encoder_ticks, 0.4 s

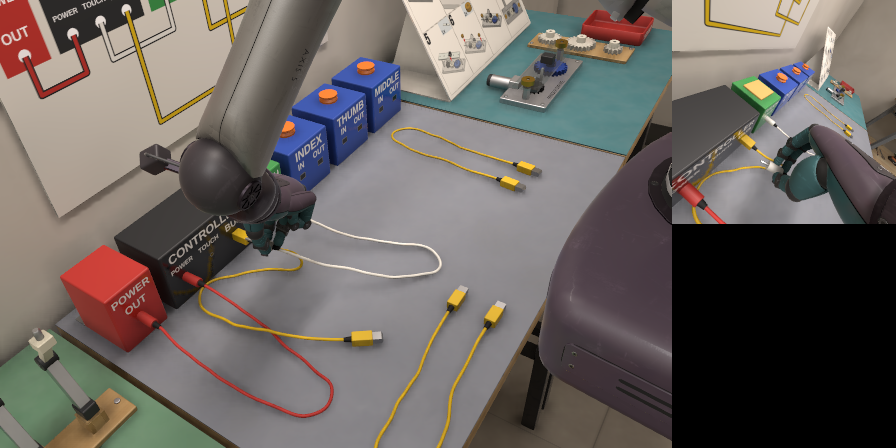R joints -3 62 30 100 92 -65 -16, 531 92 880, 16 1 -99, 31 -95 4, 6, tips 15 34 124, 24 56 125, 7 54 125, -10 43 56, -22 42 51. Torso joints 789. Base. Camera 43 451 1394, 55 -54 -64, -75 -66 -8
2017,2751,2390,3184,3100,1310,1872,6,15,34,124,24,56,125,7,54,125,-10,43,56,-22,42,51,789,0,0,2048

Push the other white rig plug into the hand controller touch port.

1990,2877,2429,2919,3304,1187,1735,0,17,50,119,22,48,123,5,47,121,-10,44,56,-21,41,52,789,0,0,2048
